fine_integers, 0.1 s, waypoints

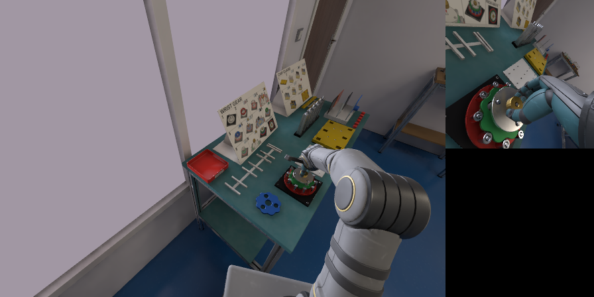R 566 -68 889, -2 0 -100, 89 -46 -2, 25, tips 15 21 104, 18 58 105, 3 58 105. Base. Camera 21 176 1482, 72 15 -68, 20 -98 0
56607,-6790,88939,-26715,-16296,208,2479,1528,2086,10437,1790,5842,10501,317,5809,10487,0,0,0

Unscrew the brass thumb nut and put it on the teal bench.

56519,-7077,88941,-17212,-26200,46,1051,1229,3618,10027,1686,4828,10278,368,5295,10382,-8,77,-6
